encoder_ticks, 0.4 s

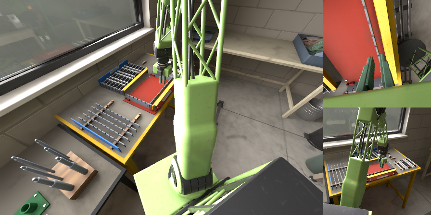R joints 16 21 129 0 30 41, 605 -152 102, 0 0 -100, -83 -56 0, 15. Torso joints 559. Base. Camera 9 159 627, 58 -30 -76, -46 -89 0
2225,2288,3510,2046,2391,2513,15,559,0,0,2048

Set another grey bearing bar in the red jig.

2225,2284,3505,2046,2402,2513,15,559,0,0,2048
